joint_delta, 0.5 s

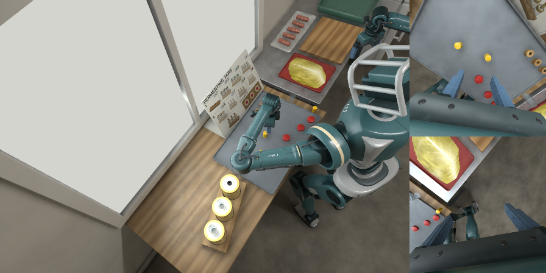R joints 100 73 -81 115 -79 105 -127, 379 -335 286, 0 0 -100, -17 -99 0, 110. L joints 73 67 -70 130 -92 97 115, 342 253 185, 0 0 -100, 79 -61 0, 56. Torso joints 394. Base. Camera -214 710 1400, 49 -11 -87, -49 -86 -16

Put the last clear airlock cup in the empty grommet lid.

R500500500500500500499500 L504243458353431522589500
